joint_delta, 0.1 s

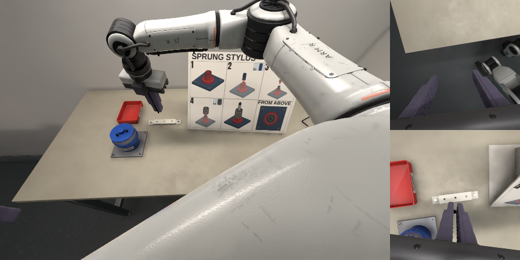R joints 97 20 -98 80 -93 88 -76, 547 -110 110, 13 -13 -98, -69 -72 0, 7. L joints 116 70 -104 123 -77 94 24, 362 300 173, 0 0 -100, -48 -88 0, 75. Torso joints 378. Base. Head -30 53. Camera 134 -37 489, 52 -30 -80, -50 -86 0

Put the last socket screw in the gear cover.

R506437522465509492365493 B500500500 E500500
